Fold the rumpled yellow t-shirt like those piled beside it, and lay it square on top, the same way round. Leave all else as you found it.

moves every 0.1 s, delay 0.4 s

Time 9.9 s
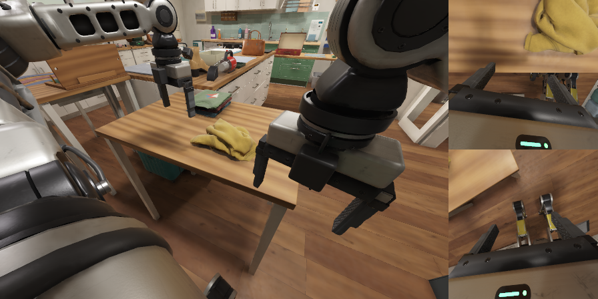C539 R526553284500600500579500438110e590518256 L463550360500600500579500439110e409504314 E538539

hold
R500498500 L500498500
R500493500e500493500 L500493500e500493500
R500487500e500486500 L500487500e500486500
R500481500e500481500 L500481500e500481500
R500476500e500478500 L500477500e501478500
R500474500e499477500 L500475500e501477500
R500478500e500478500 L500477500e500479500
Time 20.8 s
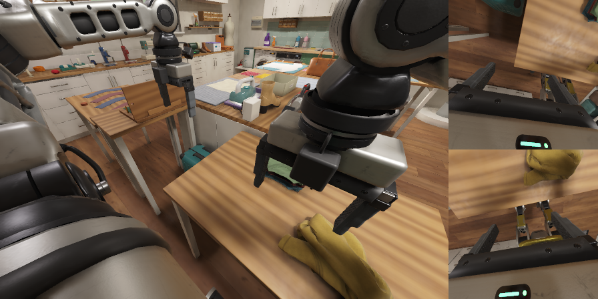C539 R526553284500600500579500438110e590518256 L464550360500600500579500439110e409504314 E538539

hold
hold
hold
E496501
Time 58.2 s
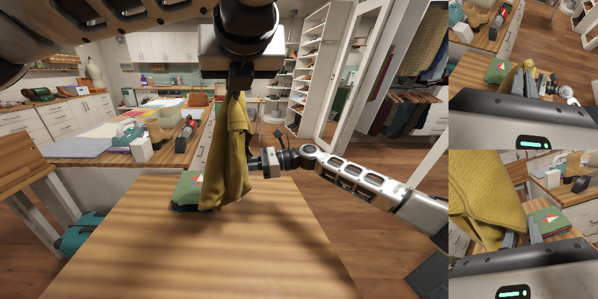C528 R508570354404525514515501599022e599558285 L504510335496557582600500504004e435493293 E503528

R500500500500500500491
hold
hold
hold
R500500500500500500495
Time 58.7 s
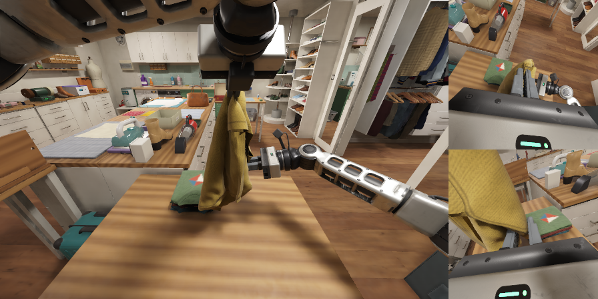C528 R508570354404525514515501599009e599558285 L504510335496557582600500504004e435493293 E503528

R500500500500500500495
hold
hold
hold
hold
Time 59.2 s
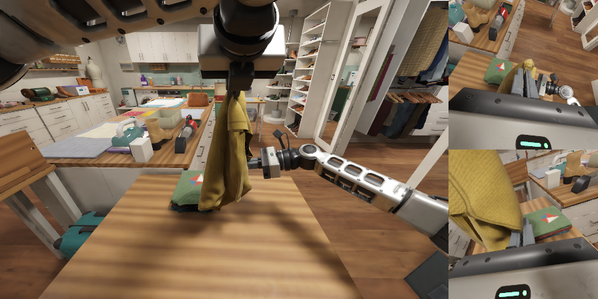C528 R508570354404525514515501599003e599558285 L504510335496557582600500504004e435493293 E503528

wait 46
R502498499 L499500499500502500500
R504495497500500499500 L499500498500504500500
R506490495500499498500 L498500497499507500500
R507488492500499497500 L498501496498509500500
R509486491500499496500 L496501496498511501500
R511484490500499496500 L496501496499512501500
R511484489499499496500 L495500496498513500500
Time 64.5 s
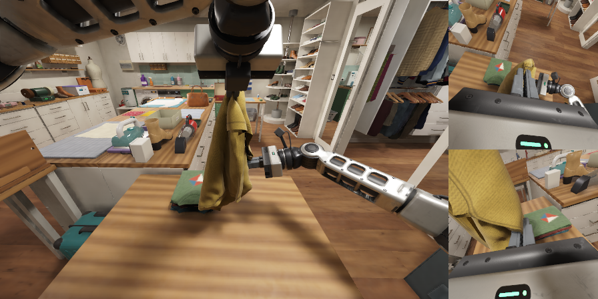C528 R509568353404525514515500599003e600558285 L503510335500557582600500500004e433493293 E503528

R510484489499498496500 L494500496498513501500
R510484489499498495500e509484495 L494500495498513501500
R511484489499499495500e510483494 L495500495498513501500e480507496
R510483488500499496500e508485495 L495500495498514501500
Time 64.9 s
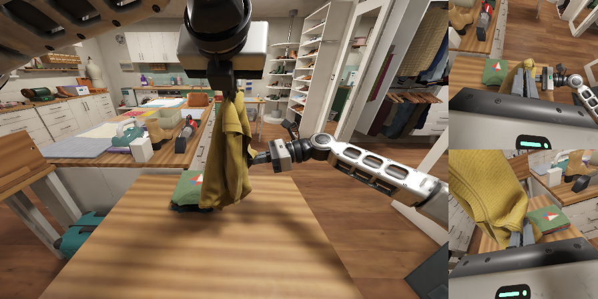C528 R514562350406531513513500599003e604553283 L502511333513560579599501483004e426496293 E503528

R509483488500499496500e507485495 L494500495498514500500
R509484489499498496500 L493501495498513500500
R508484489499498496500 L493500495498513501500
R507484489499499496500 L493500495498513501500
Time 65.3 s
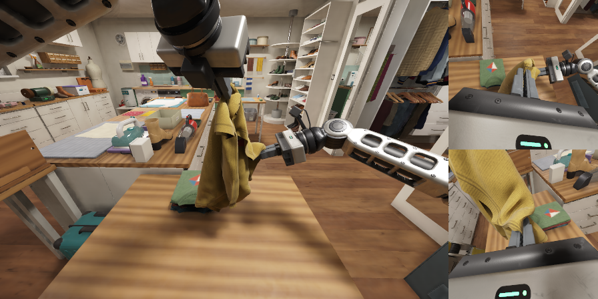C528 R518554345408538511512500599003e609546280 L499511331528562573593501464004e417500292 E503528

R506483490500499495500 L492500494498513501500
R506483490500499495500 L492501494498513500500
R506483489499499496500 L492501494498513500500
R506483488499498495500 L492500494499514501500
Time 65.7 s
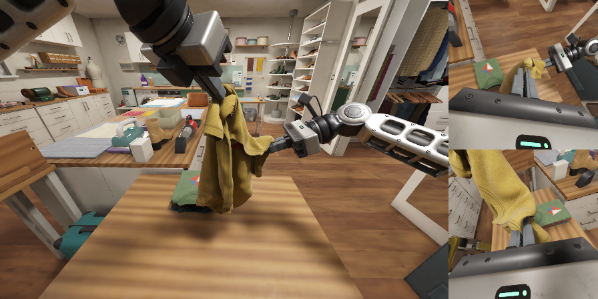C528 R522547340410543508509500600003e611541278 L496511329541565564584501445004e409505291 E503528

R505484488500498495500 L492500494499514502500
R504484488500499495500 L491500494499513502500
R504484488500499494500 L491501494499513503500
R504484488500498494500 L490501493499513503500
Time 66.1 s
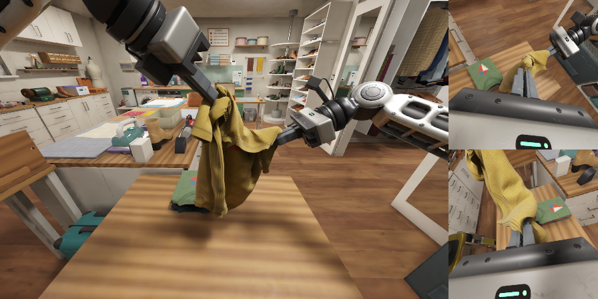C528 R525540335413549507508501600003e613536276 L493511326553566553571500430004e403511289 E503528

R504484489499498494500 L490500493499513502500
R504483489499499494500e499484498 L489500494499513502500
R504483489500499494500 L488501494499513502500
R504484488500498494500 L488501494499513502500
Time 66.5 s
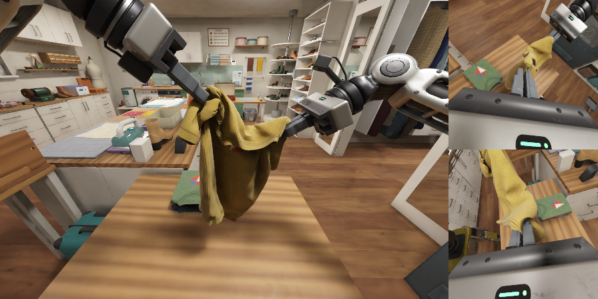C528 R527533330418557505506500600003e614531275 L489511323560569541556501417004e399515288 E503528

R504484488499498495500 L488501494499513502500
R504484488499499495500 L488500494499513503500
R504484488500499494500 L487500494499513503500
R503483488500499494500 L487501494499513502500e497502498
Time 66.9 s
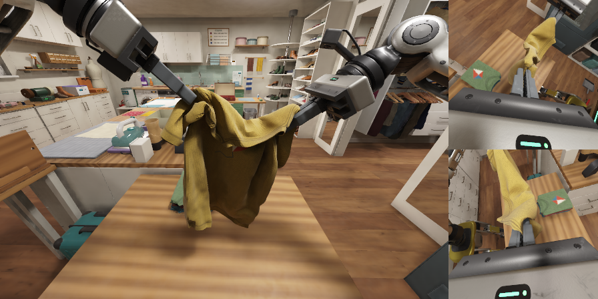C528 R529526325423564504504499600003e613524275 L484512320564571527538501408004e397519287 E503528

R502483489500499494500 L487501494499513502500
R501485489500499495500 L487500494499512502500
R502488490500499496500 L489500494500510502500
R502491493499499497500 L492500496500507502500
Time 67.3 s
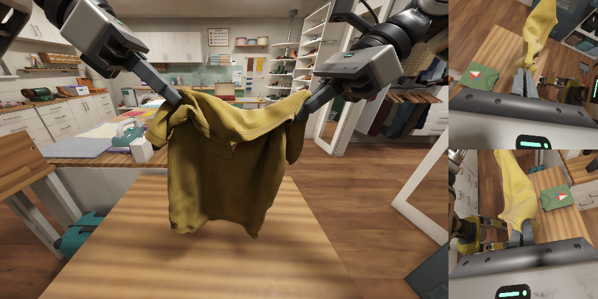C528 R530520320428570502503500600003e612519274 L479512318566574515522501402004e396521287 E503528

R501494495499499497500 L494500497499505501500
R500497497 L497500499499503501500
hold
L500500500
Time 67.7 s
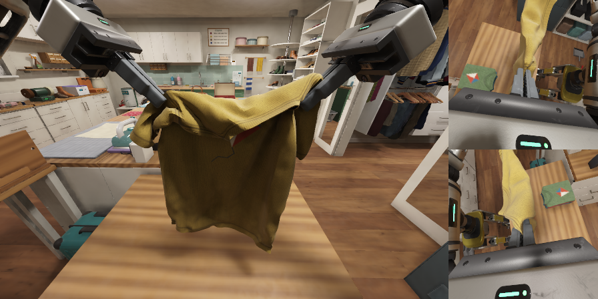C528 R532513315434575501501500600003e610514274 L473512315565576502503500400004e395522287 E503528

hold
hold
hold
hold
